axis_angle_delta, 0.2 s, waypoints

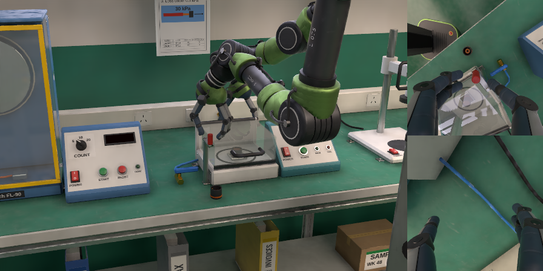R 569 -400 95, 0 0 -100, 100 0 0, 126, tips 0 -75 146, 12 74 147, -12 74 147. L 467 -2 186, 0 0 -100, 100 8 0, 44, tips 0 31 145, 12 -30 146, -12 -30 146. Camera -149 1103 636, 47 -81 -34, -87 -50 0

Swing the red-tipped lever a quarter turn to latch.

right position: 0.0 0.0 0.0; rotation: -0.62 -0.78 0.06 0.1
left position: 0.1 0.6 -1.0; rotation: 0.73 -0.67 0.16 0.2; gripper: 4.4; thumb: 0.0 0.0 0.0; index: 0.0 0.0 0.0; middle: 0.0 0.0 0.0
